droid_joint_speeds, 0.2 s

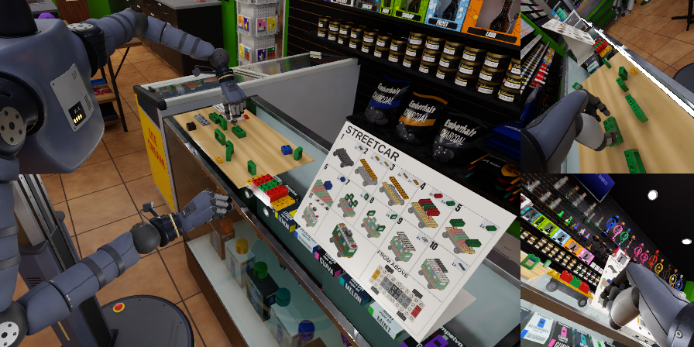R joints 0 37 -53 114 -91 -34 112, 452 -50 74, 78 37 -50, 45 21 87, 0, tips 21 44 80, 18 47 124, 6 43 74, -10 40 66, -22 39 60. L joints 85 86 -108 91 128 -51 -76, 435 449 77, 0 0 -100, -49 87 1, 19, tips 15 -23 124, 15 -71 126, 6 -43 74, -10 -40 66, -22 -39 59. Torso joints 864. Base. Camera 511 -748 674, 2 82 -58, 100 -3 0

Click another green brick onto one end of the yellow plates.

[0.00, 0.00, 0.00, -0.01, 0.01, 0.00, 0.00, 1.00, 0.000, 0.000, 0.000, 0.000, 0.000, 0.000, 0.000, 0.000, 0.000, 0.000, 0.000, 0.000, 0.000, 0.000, 0.000, -0.08, -0.18, 0.00, -0.25, 0.15, -0.01, -0.19, 0.59, 0.001, 0.082, 0.000, 0.004, -0.079, 0.001, 0.000, 0.000, 0.000, 0.000, 0.000, 0.000, 0.000, 0.000, 0.000, 0.000, 0.000, 0.000, 0.00]
